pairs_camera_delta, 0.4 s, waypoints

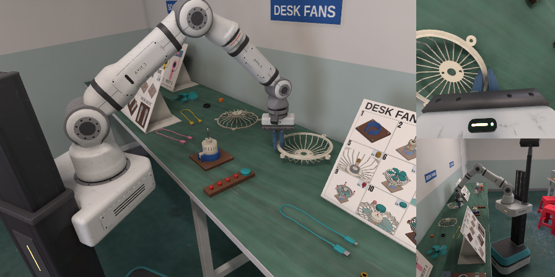R 257 26 1118, 11 88 46, -97 -2 26, 9. Base. Camera 603, -11 -88 -46

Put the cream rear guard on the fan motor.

position x=-14 y=-28 z=-11 rotation rx=+0.2 ry=+1.7 rz=+1.1 grip=-9 | base forward=+0 left=+0 turn_left=+0.0
